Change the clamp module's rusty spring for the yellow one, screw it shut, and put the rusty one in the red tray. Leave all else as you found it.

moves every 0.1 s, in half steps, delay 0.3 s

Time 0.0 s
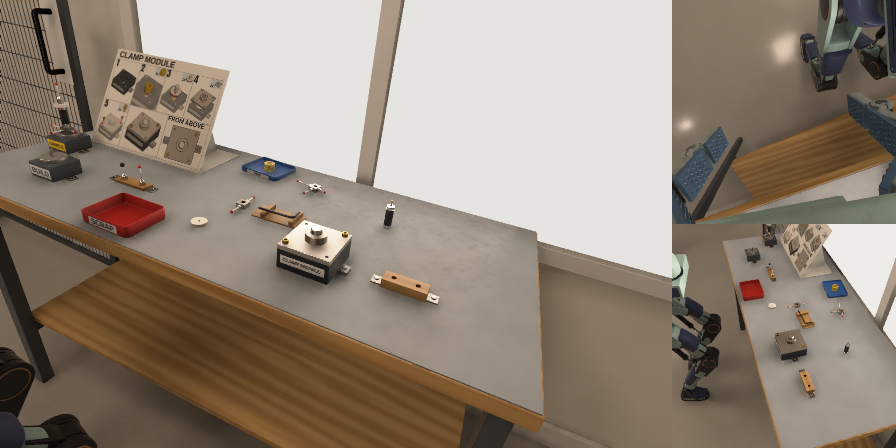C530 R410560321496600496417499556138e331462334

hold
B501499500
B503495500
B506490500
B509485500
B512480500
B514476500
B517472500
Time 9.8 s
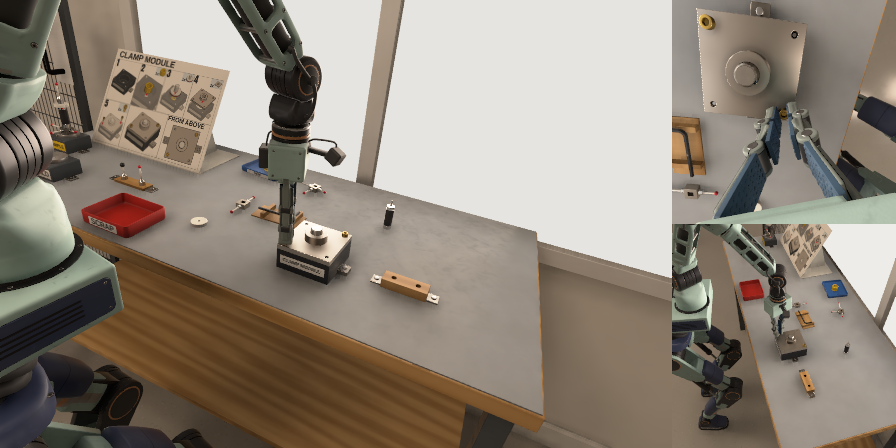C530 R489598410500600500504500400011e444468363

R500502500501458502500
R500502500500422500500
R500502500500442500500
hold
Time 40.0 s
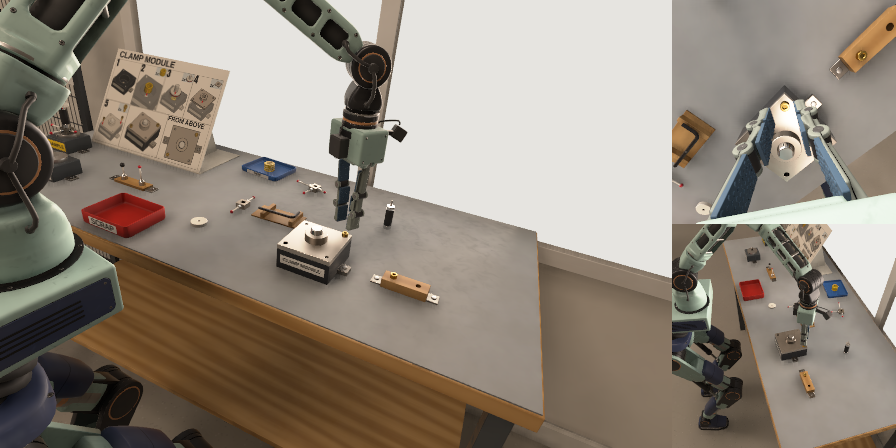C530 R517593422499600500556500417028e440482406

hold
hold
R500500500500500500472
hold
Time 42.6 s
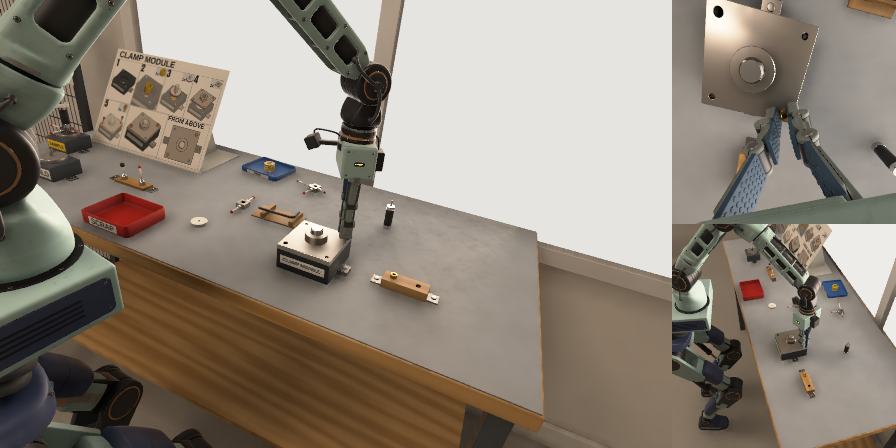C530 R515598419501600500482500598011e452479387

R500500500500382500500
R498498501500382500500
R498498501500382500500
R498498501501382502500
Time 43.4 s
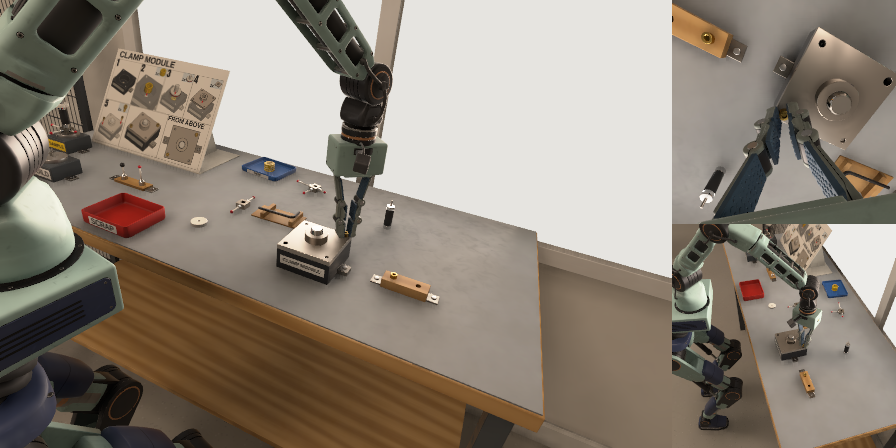C530 R517598419500600501408500460011e460479374

R499498498500382500500
R499498498498386501500
R499498498498406501500
R499498498501432502500
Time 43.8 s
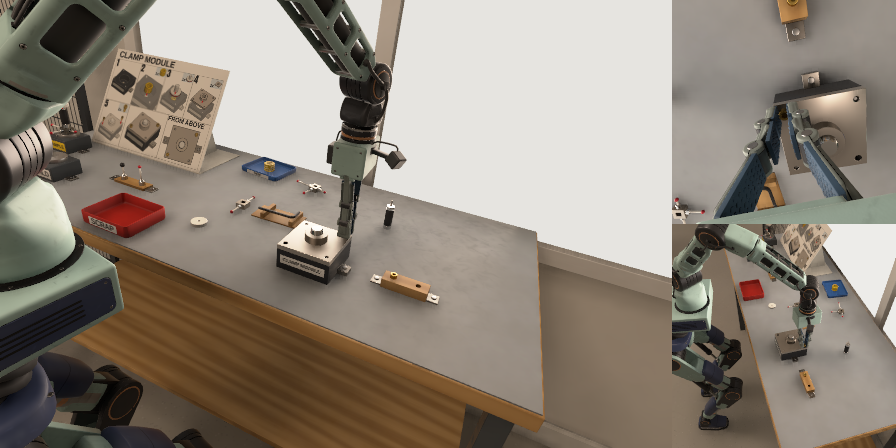C530 R518598421500600500475500403011e463481368

R498498497501466502500
R498498497500490500500
hold
hold
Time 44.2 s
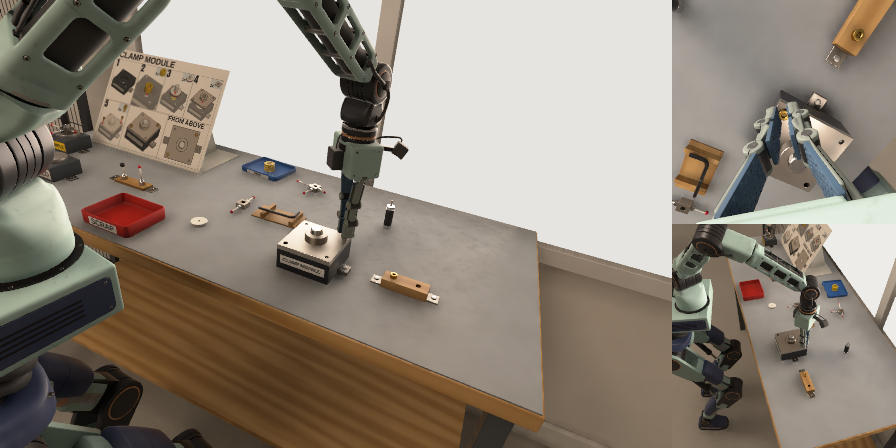C530 R517598421499600500536500407011e467484363

R499498498498500501514
R499498498498500501510
hold
R500500500500502500500
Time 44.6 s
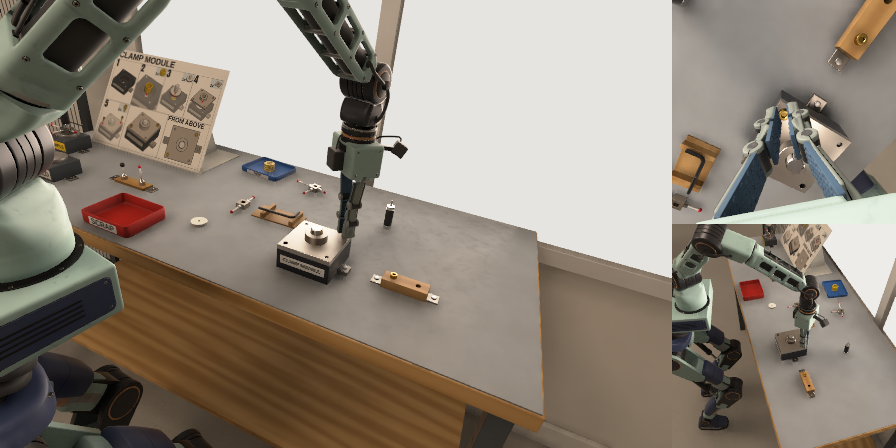C530 R517598421500600500538500408011e467484362

hold
hold
R500502500500550500500
R500502500500600500500
R500500500500618500500
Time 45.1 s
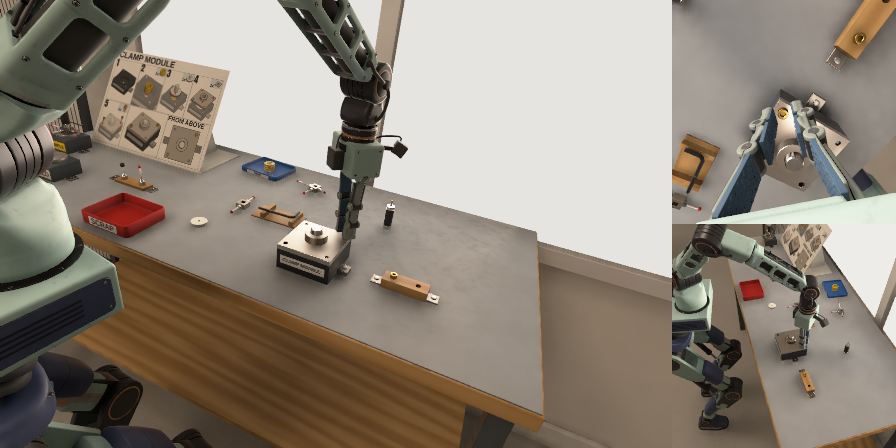C530 R517598421499600500538500408021e467484363

R500500500500618500500
R500500500500618500500
R500500500500618500500
R500500500500618500500
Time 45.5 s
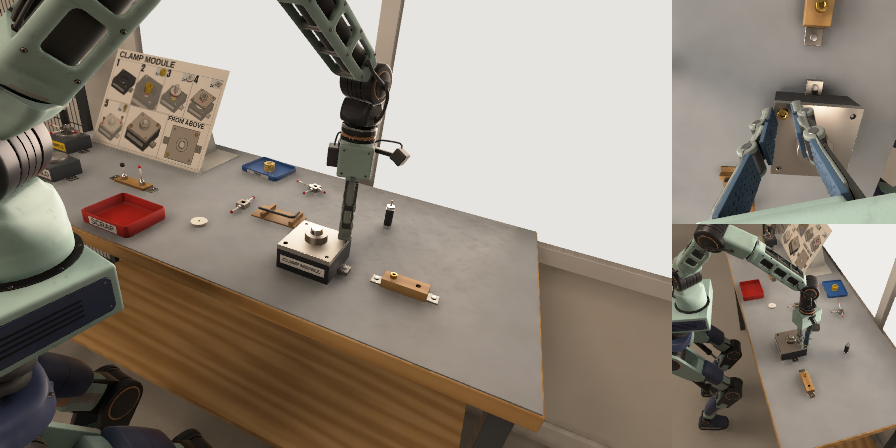C530 R517598420499600500480500402021e464482367

R500500500500620500500
R498500501500616500500
R498500501500616500500
R498500501498618501500
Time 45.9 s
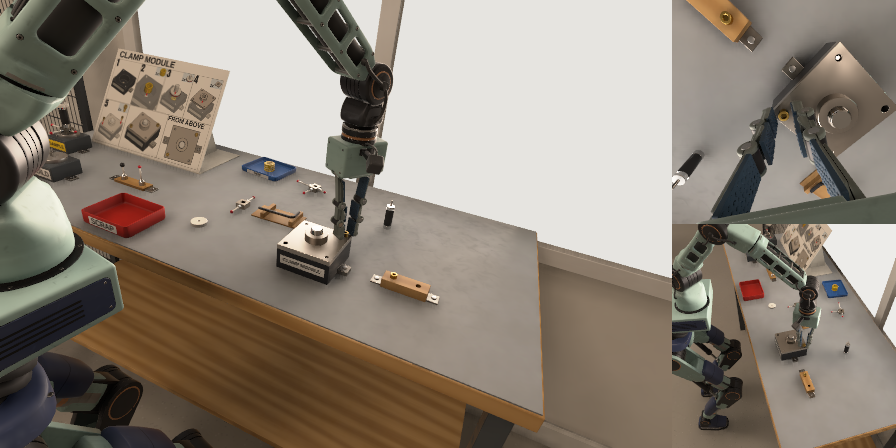C530 R517598419500600501410500456021e460479374

R500502500498620501500e487500522
R500500500500618500500
R500498500500618500500
R498498501500620500500
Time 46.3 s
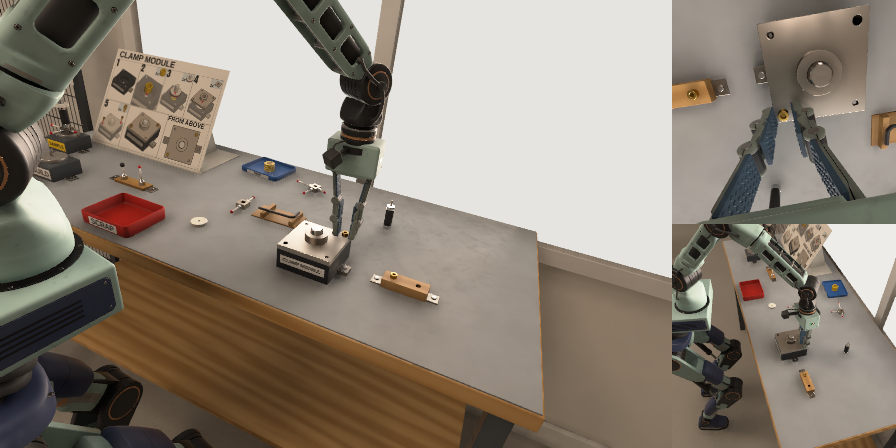C530 R516598419500600501415500552021e456479381

R498502501500618500500
R500500500500618500500
R500500500500618500500
R500500500500618500500
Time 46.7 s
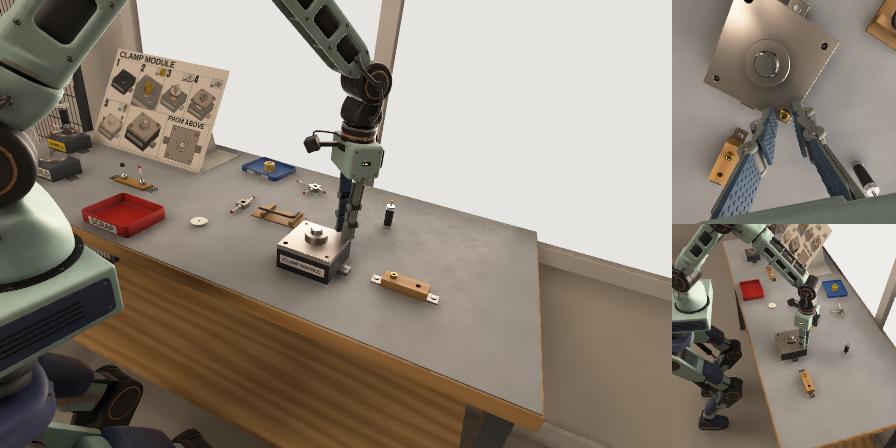C530 R515598419501600500477500597021e453478386

R500502500498616501500
R500500500498618501500
R498500501500614500500
R500500500499600498500
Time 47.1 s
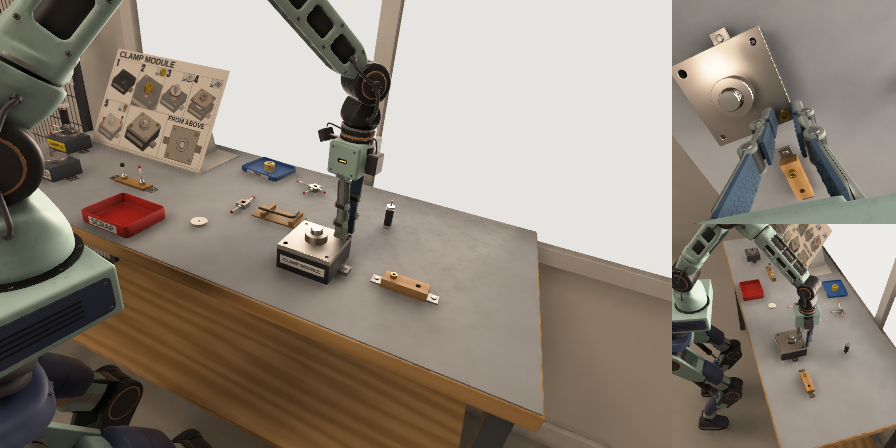C530 R515598420500600500562500579021e449479392

R500500500499578498479
R501500502500544500500
R500500500500516500500
hold
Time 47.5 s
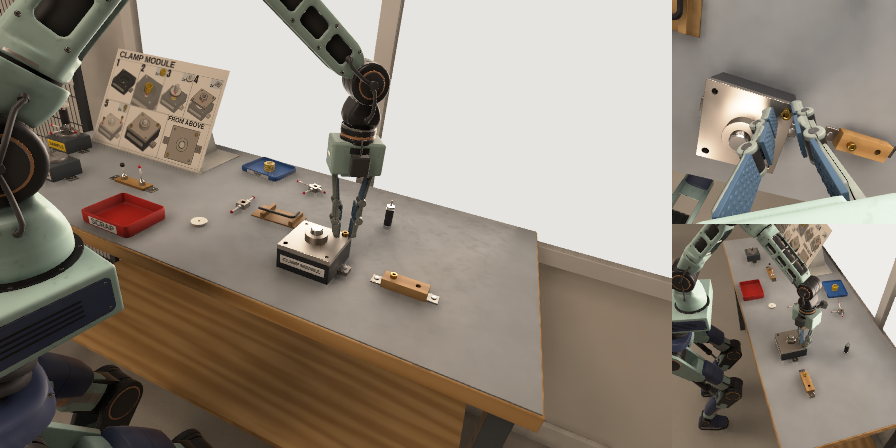C530 R515598421500600499600500507021e446481399

R497502500500490500500
R496502498500448500500
R496502498498404501500
R499500498498384501500
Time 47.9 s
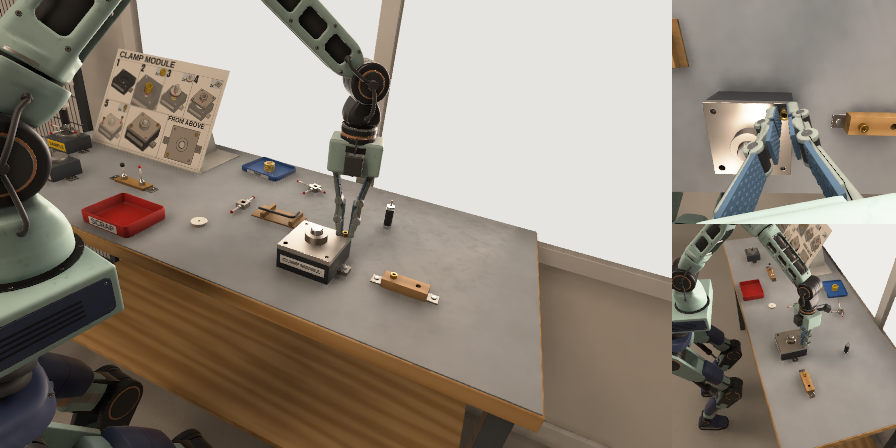C530 R516598422500600499599500486011e445481400

R499500498500378503500
R499500498501382502500
R499500498501382502500
R499500498500382500500
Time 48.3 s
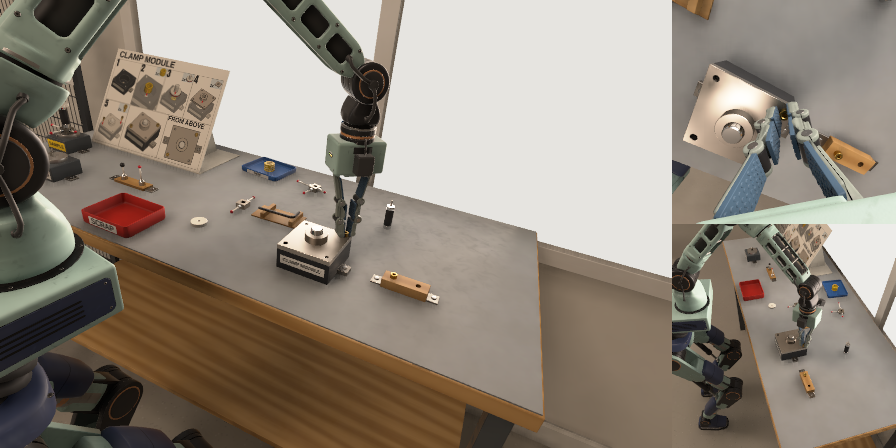C530 R515598421501600499590500544011e447480396

R500500500500382500500
R497500500498382501500
R497498500498382501500
R498498501500382500500
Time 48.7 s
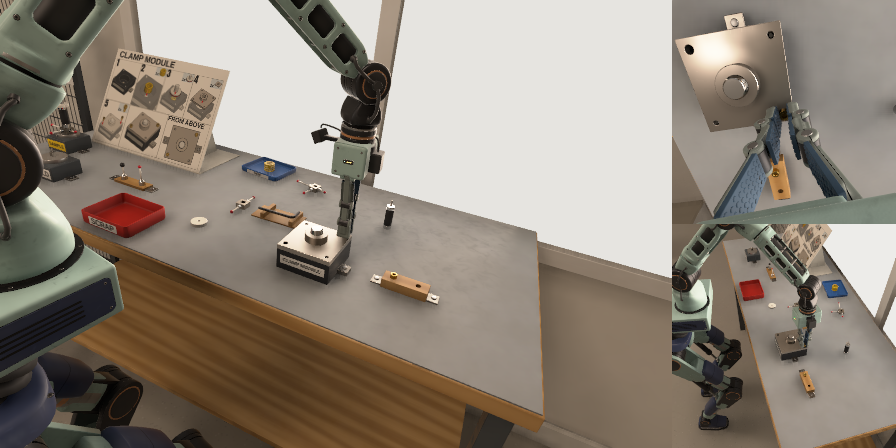C530 R515598420501600500521500598011e450479389

R498498501501382502500
R498498501501380502500
R498500501500382500500e522504466
R498500501500380500500
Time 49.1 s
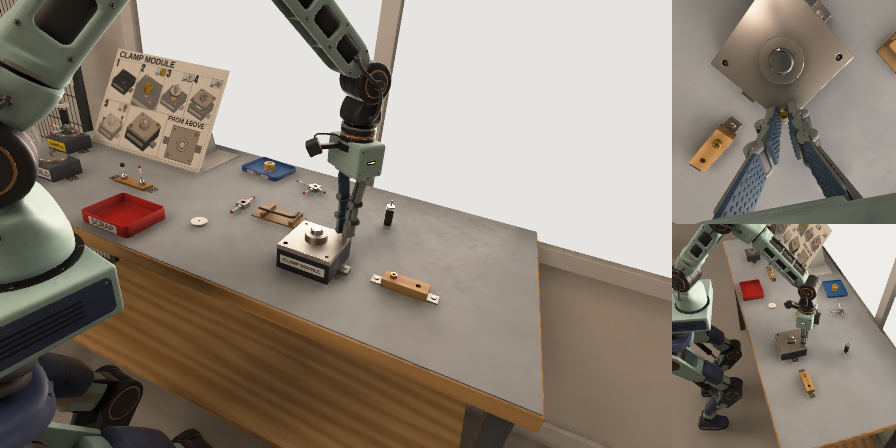C530 R516598419501600500437501578011e454478383

R498500501501382502500
R497500502501382502500
R497500502500382500500
R497500502500382500500
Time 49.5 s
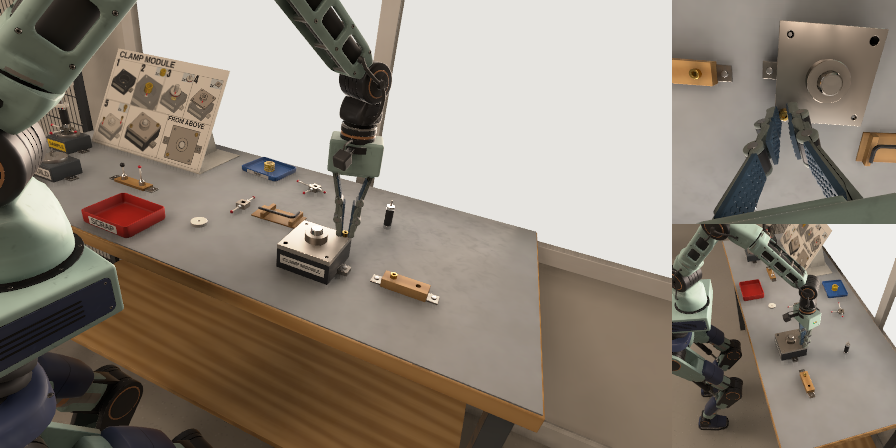C530 R517598419501600500400501498011e458479376

R496500501500384503500
R496500501500384503500
R496500501501394502514
R496500501501434502510
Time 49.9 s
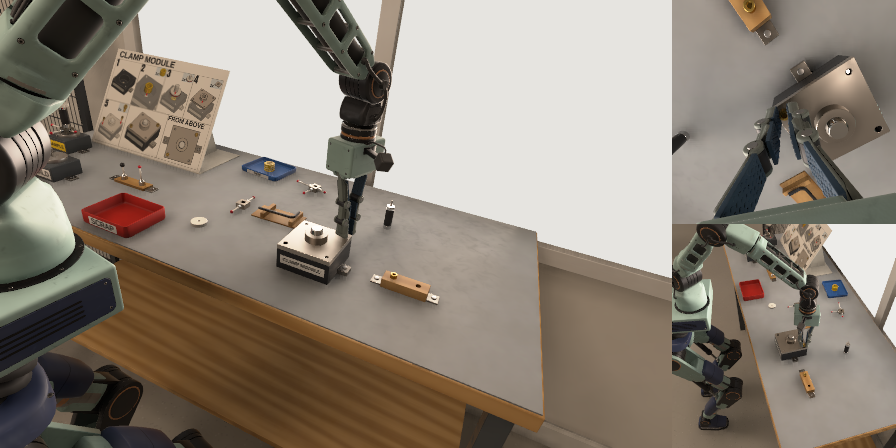C530 R518598420500600500439501421011e462480370

hold
hold
hold
hold
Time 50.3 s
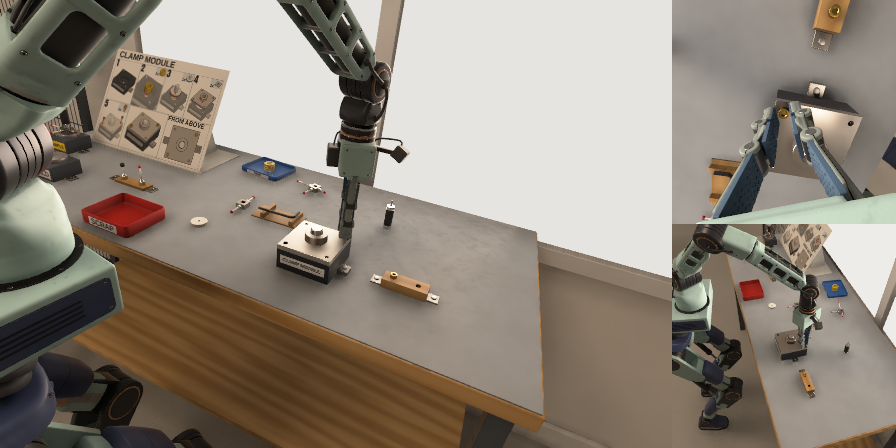C530 R517598421499600500507500400021e465482365

R500502500500550500500
R500502500500600500500
R498500501500618500500
R500498500500620500500
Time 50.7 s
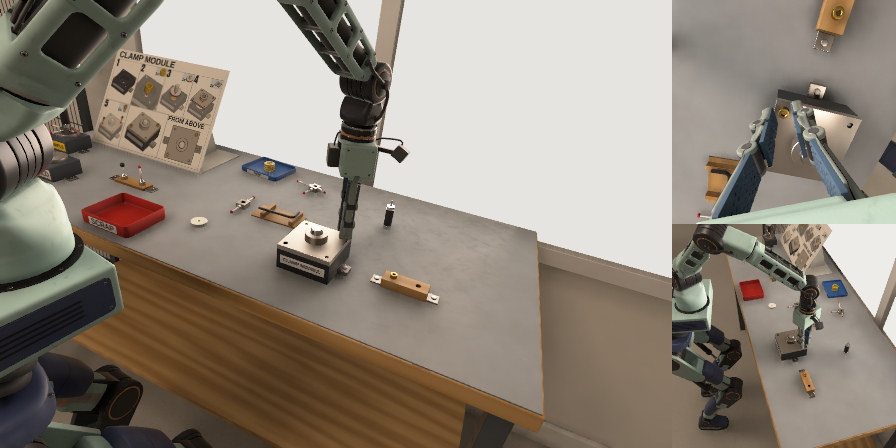C530 R517598421499600500493500400021e465482366

R500500500500620500500
R501500502500618500500
R500500500498618501500
R500498500498620501500
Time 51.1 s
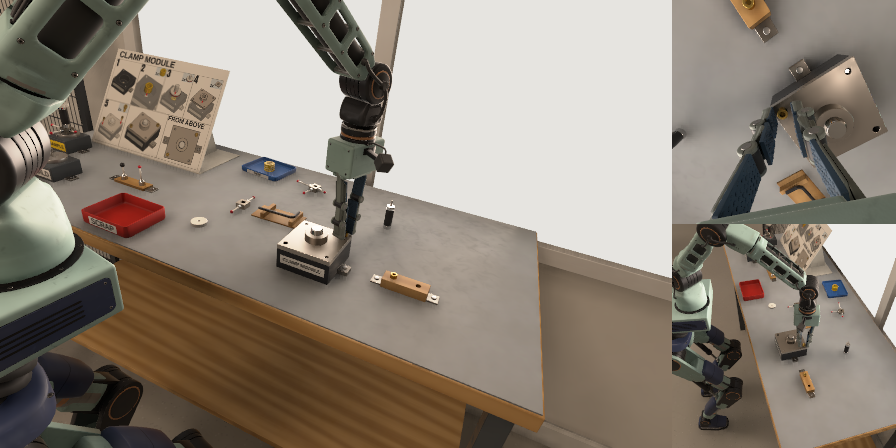C530 R517598420500600501424500435021e461480371

R500498500500616500500
R500498500499618498500
R500500500500618500500
R500502500500620500500
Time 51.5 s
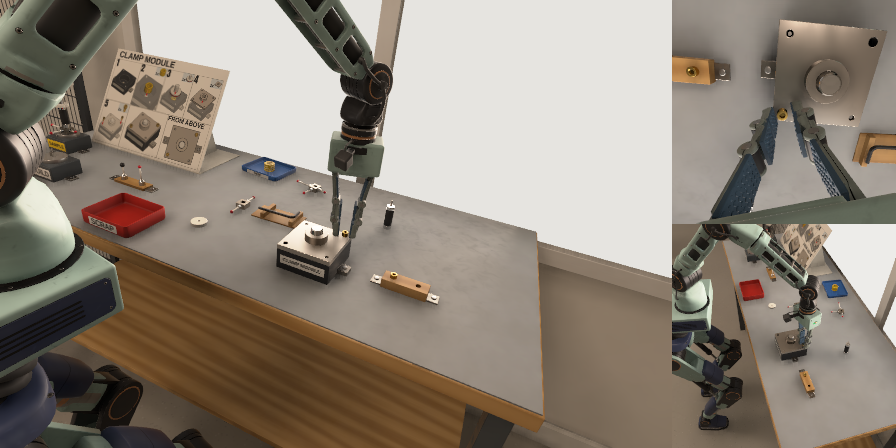C530 R516598419500600501404500529021e457479379

R500502497500620500500
R500500500500618500500
R500500500500618500500e488502524
R500502500500618500500e490504523
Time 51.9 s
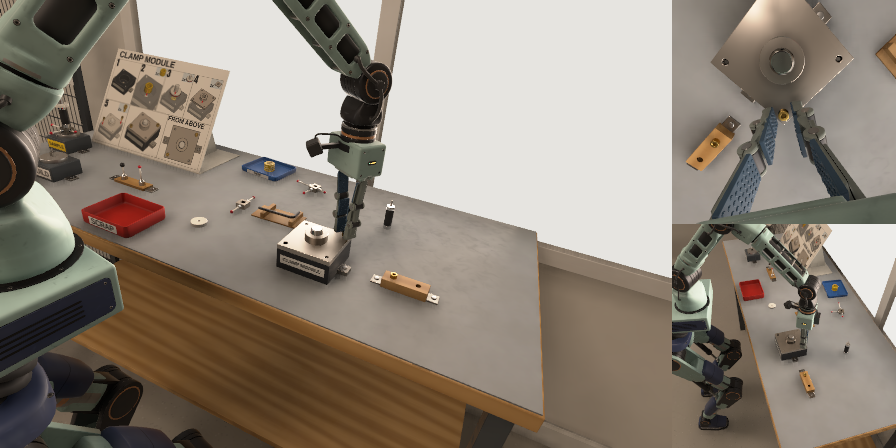C530 R515598419501600500454500589021e454478384

R500502500500618500500
R500500500500620500500
R499498498500620500500
R500498497500618500500
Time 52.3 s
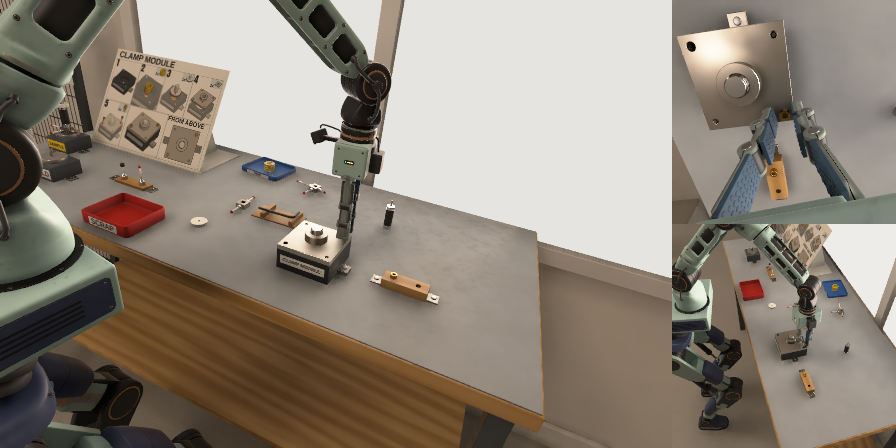C530 R515598420501600500540500592021e451479389

R500500500500620500500
R501502502500616500500
R501500502500600500500
R500498500500578500479
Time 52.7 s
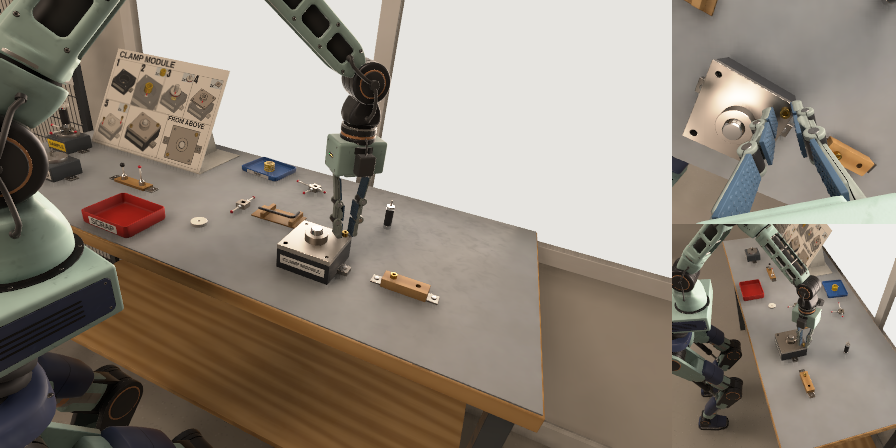C530 R515598421500600500597500525021e447480396

R498498501498544501500
hold
hold
R498500501
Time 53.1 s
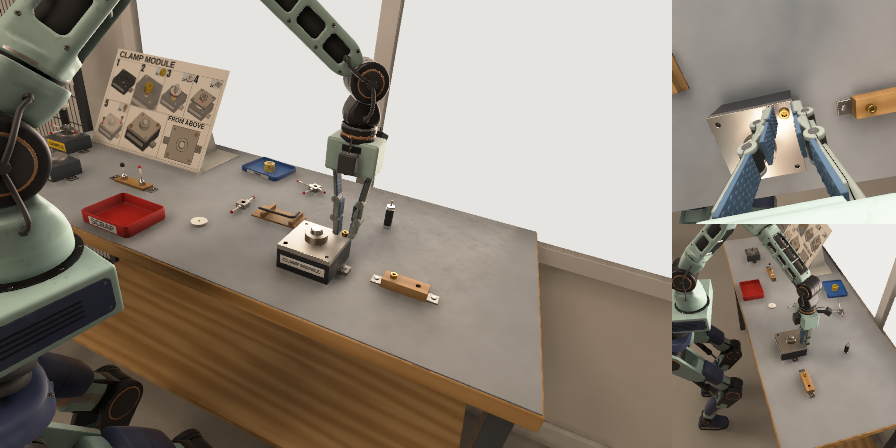C530 R516598421500600500591500459019e444482402

hold
R498500501500490500500
R498500501500450500500
R497500500500406500500
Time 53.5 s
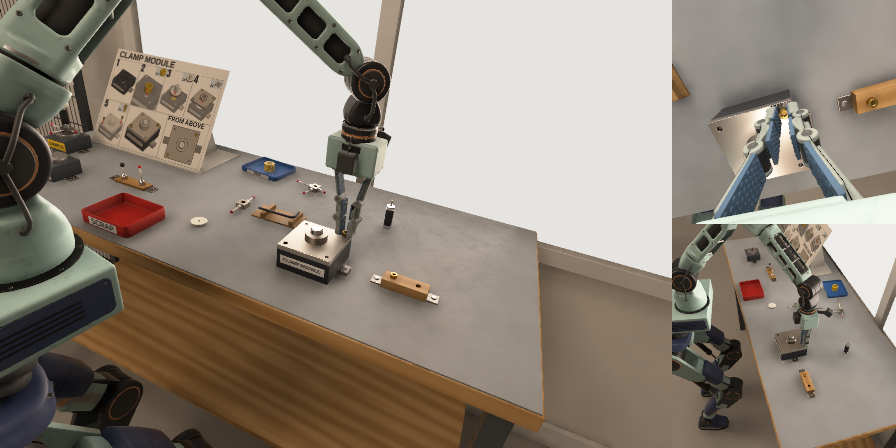C530 R516598421499600499590500456011e444482402

R498502501501386502500
R498502501501378502500
R498502501501378502500
R497502500501380502500
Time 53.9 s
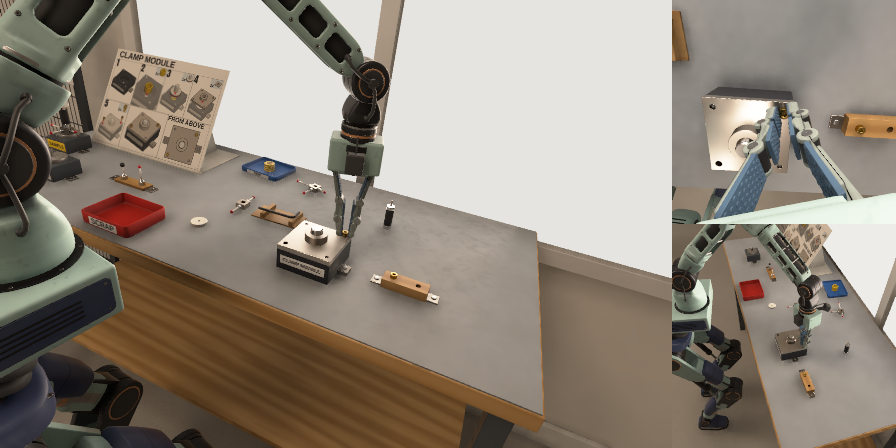C530 R516598421500600499600500502011e445481400

R497502500501380502500
R497502500501380502500
R497502500500382503500
R497502500498380501500
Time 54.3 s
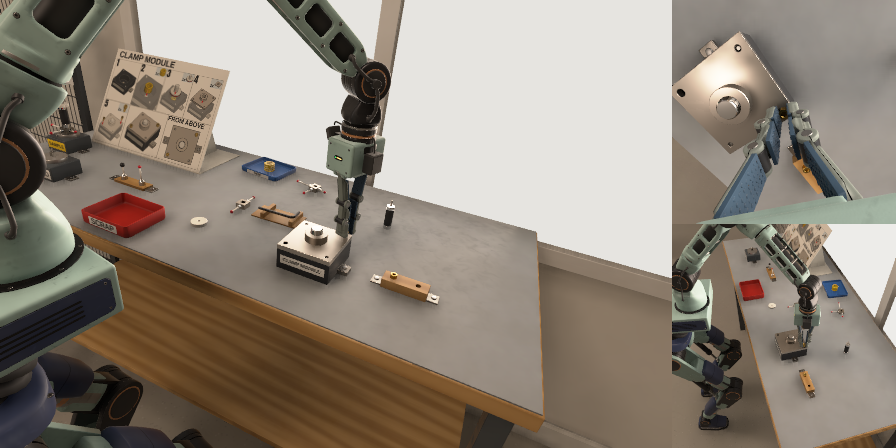C530 R515598420501600499560500580011e448479393

R497502500500378500500
R497502500501378502500
R497502500500380503500
R496500501498382501500
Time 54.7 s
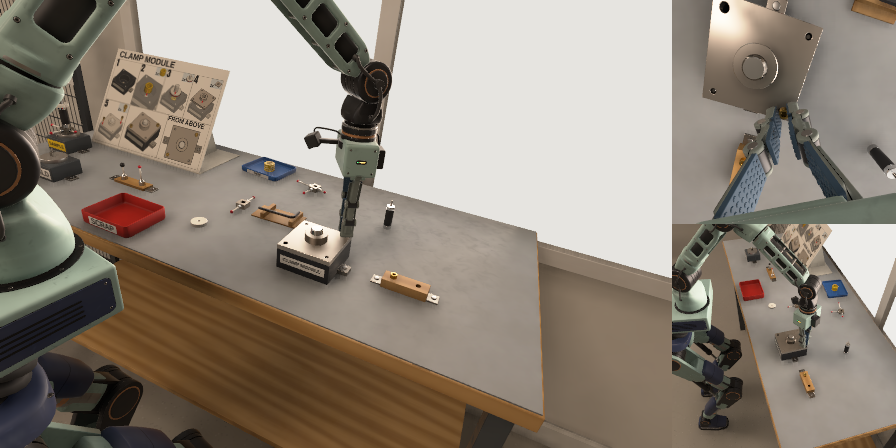C530 R516598419502600500475501597011e452478387

R496500501500382500500
R497500500501378502500e522504463
R497502500500380503500e524506465
R497502500500382503500e520506467
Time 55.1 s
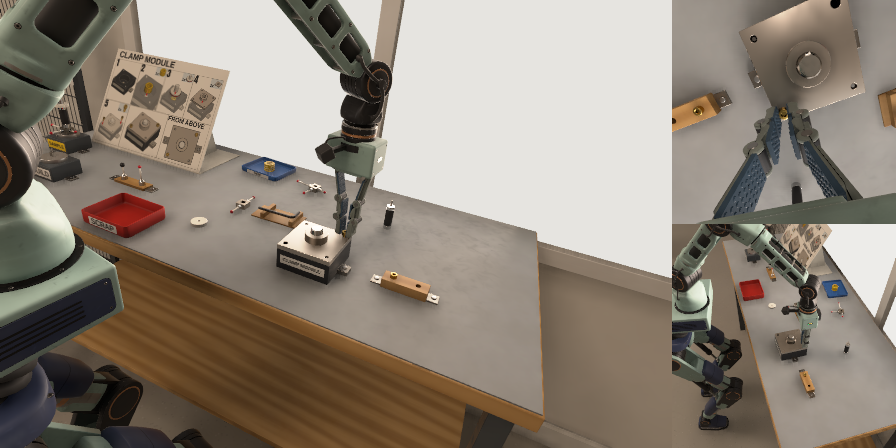C530 R517598419501600500409501541011e455478381

R497502500500382500500
R499502498501378502500
R499502498501378502500
R497502500500384500500
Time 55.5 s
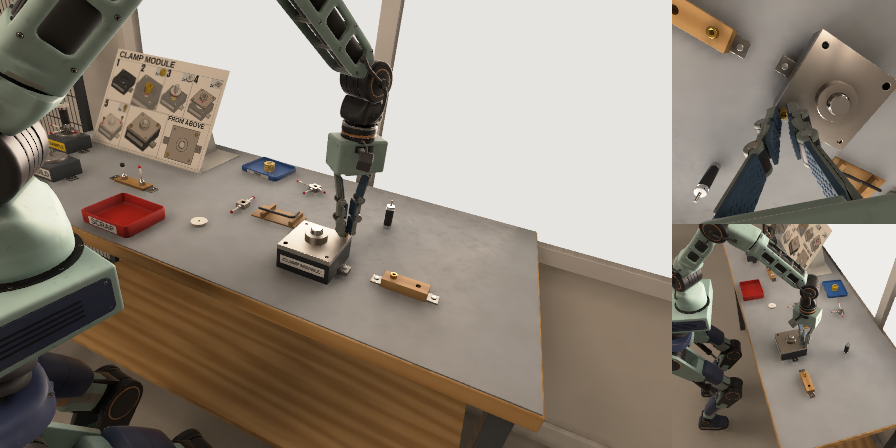C530 R517597420500600500411500454011e459479374

R499500498500398500500
R499500498501422502515
R499500498501456502510
R502500499500484500500
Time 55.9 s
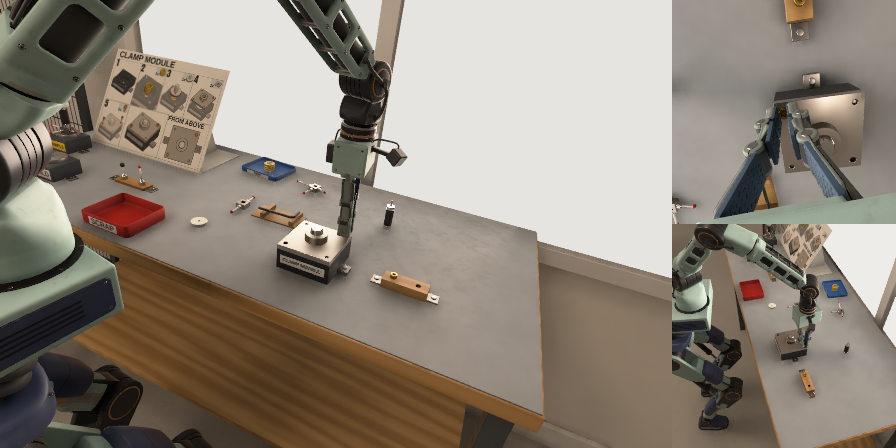C530 R517597421500600500479500402011e463481368

hold
hold
hold
R500500500500550500500
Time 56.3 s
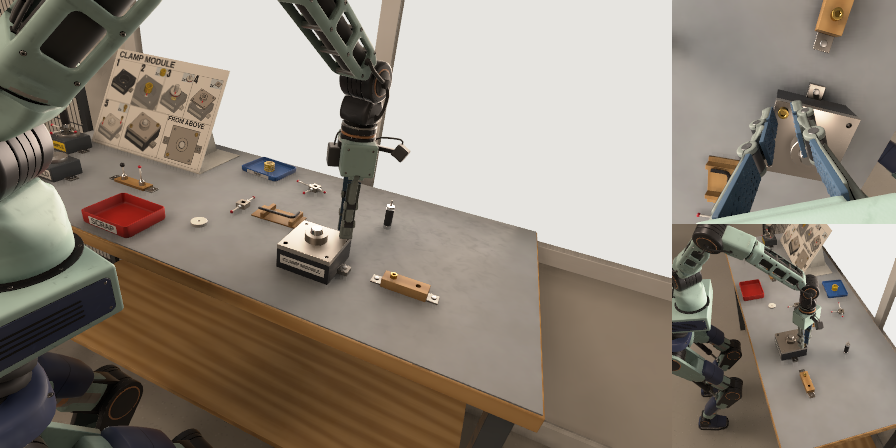C530 R517597421499600500508500400021e465482365

R500500500500600500500
R498498501500616500500
R498498501500618500500
R498500501500620500500
R498500501500618500500
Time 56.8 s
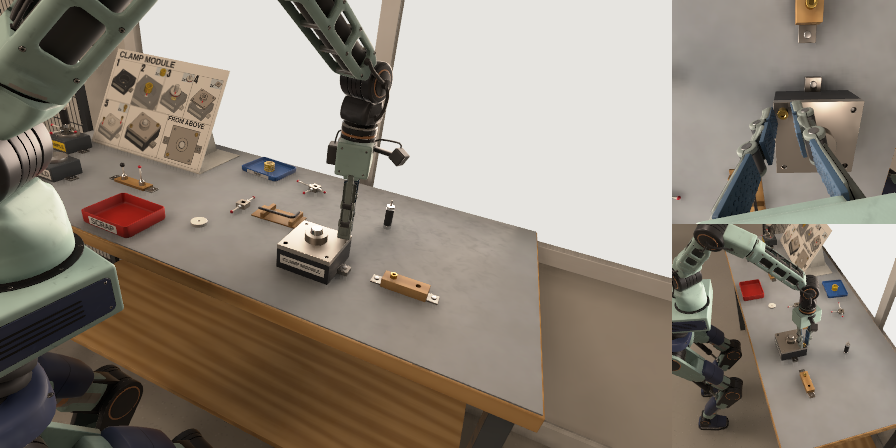C530 R517598420499600501471500404021e463481368

R500500500500618500500
R500500500498618501500
R500500500498620501500
R500502500500618500500
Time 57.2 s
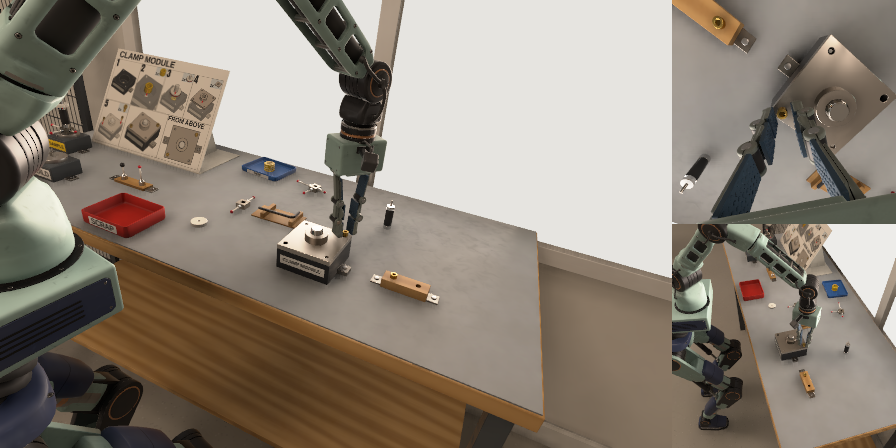C530 R517597419500600501404500474021e458479376

R500500500500616500500
R500500500500618500500
R501500502500618500500
R500502500500618500500
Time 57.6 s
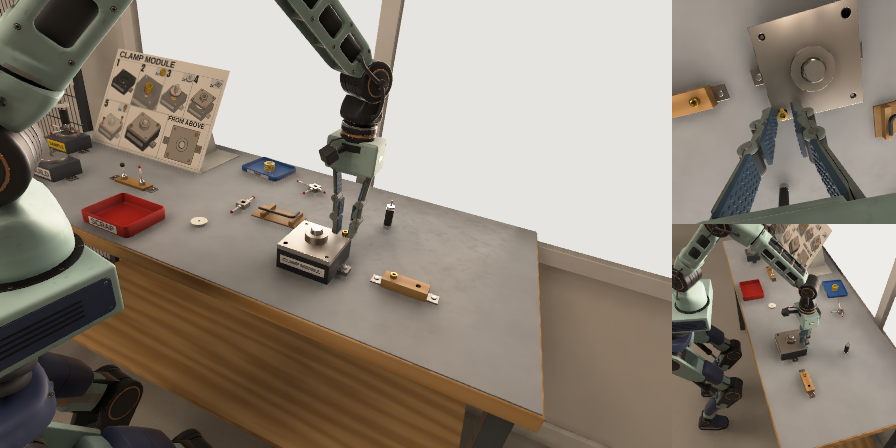C530 R516598419500600501413500550021e455478381

R500502500500620500500e487502522
R500500500500618500500
R502500499498616501500
R500500500498618501500
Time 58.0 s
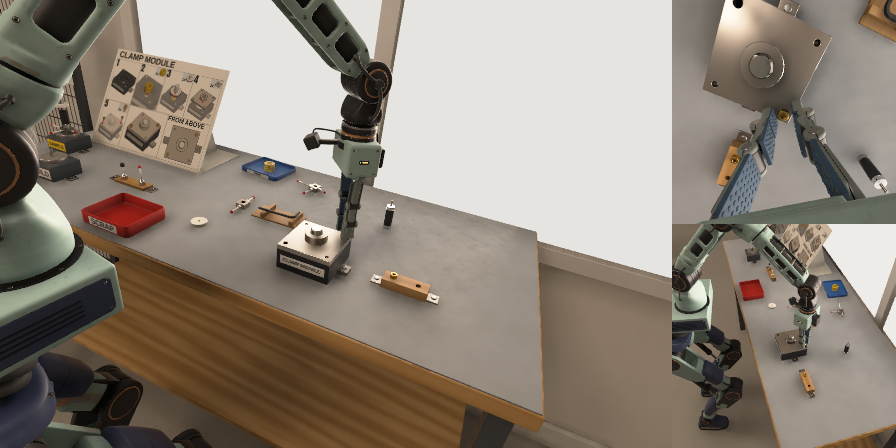C530 R515598419501600500486500599021e452478387

R500500500500618500500
R500500500499620498500
R500500500499620498500
R500500500500614500500
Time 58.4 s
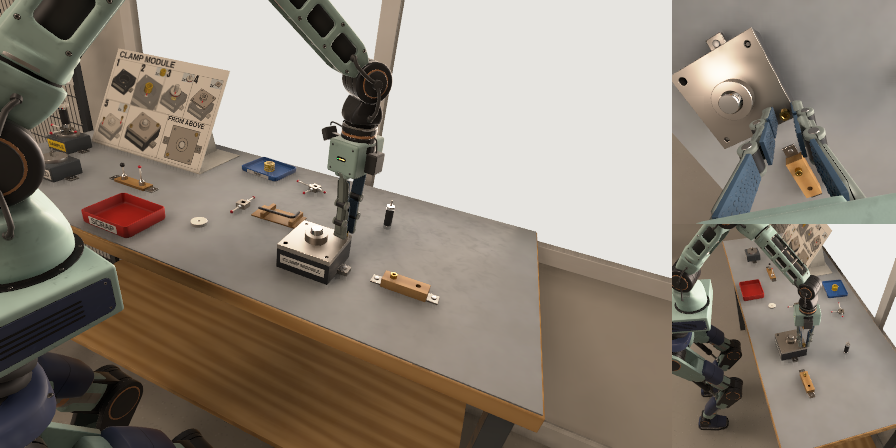C530 R515598421500600499576501565021e448479394

R500500500500600500500
R501500502500578500479
R501500502500544500500
hold
